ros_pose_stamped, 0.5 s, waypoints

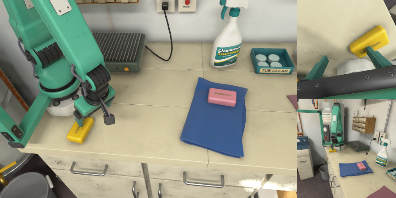R 140 -91 921, -33 21 -92, -60 -80 3, 101. Camera 409 -508 1465, -14 66 -74, 99 13 -7
pose: {position: {x: 0.1397, y: -0.0908, z: 0.9212}, orientation: {x: -0.929, y: 0.310, z: 0.194, w: 0.051}}
gripper: {position: 0.1006}

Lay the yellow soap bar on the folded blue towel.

pose: {position: {x: 0.2004, y: -0.0607, z: 0.9197}, orientation: {x: -0.976, y: 0.196, z: 0.093, w: 0.009}}
gripper: {position: 0.1000}
